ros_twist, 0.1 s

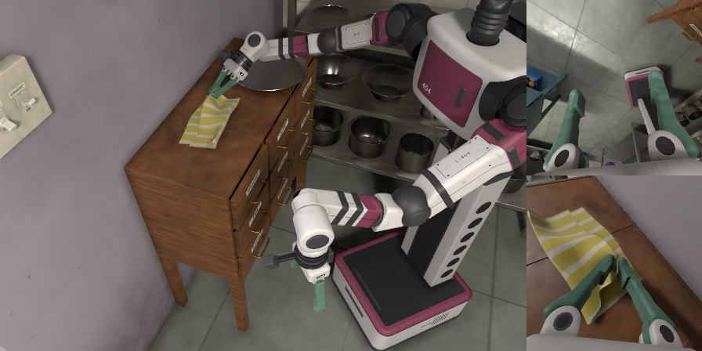R 538 -526 944, 81 16 -56, 12 -99 -12, 2. L 562 212 935, 0 0 -100, 0 -100 0, 100. Camera 813 620 1818, -24 -63 -74, -92 38 -3

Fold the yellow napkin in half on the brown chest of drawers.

right_twist: {linear: {x: 0.009, y: -0.021, z: -0.036}, angular: {x: -0.68, y: 0.21, z: 0.25}}
right_gripper: {position: 0.005}
left_twist: {linear: {x: 0.000, y: 0.000, z: 0.000}, angular: {x: 0.00, y: 0.00, z: 0.00}}
left_gripper: {position: 0.100}
